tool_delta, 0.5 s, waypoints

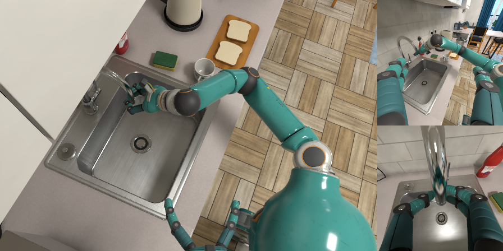R -117 862 457, -72 60 36, 45 0 89, 19, tips 0 -18 145, 12 18 146, -12 19 146. L 81 679 95, -3 27 96, 100 3 2, 126, tips 0 75 145, 12 -74 147, -12 -74 147. Camera 1102, 7 92 39, 100 -8 0

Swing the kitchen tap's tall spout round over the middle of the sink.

R499500491500500500498t500500500i500499500m500500500 L500500500
